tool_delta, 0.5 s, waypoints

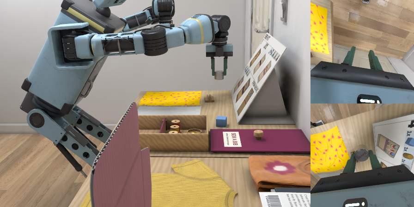R 258 358 1574, 0 100 0, 99 0 -13, 38. L 42 285 1887, 0 100 0, 10 0 100, 40. Base. Camera 467, -1 29 96, 100 5 0

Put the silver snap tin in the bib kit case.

R500500500500500500462 L500500500 B500442499
